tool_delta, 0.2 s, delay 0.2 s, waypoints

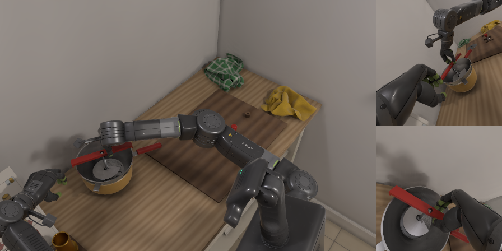R -282 959 810, -3 100 3, -37 -4 93, 18, tips 15 27 124, 25 61 125, 6 61 125, -10 43 56, -22 42 50. L -391 910 614, 11 88 45, -22 47 -86, 22, tips 15 -28 124, 21 -65 126, 4 -65 125, -12 -66 122, -28 -68 109. Base. Camera 1125, 0 72 70, 100 0 0

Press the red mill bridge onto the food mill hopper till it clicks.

R498500511501500499485t503523493i497487495m499490496r500500500l500500500 L500500500500500500499t500500500i500499499m499500500r500500499l500500500 B500501500
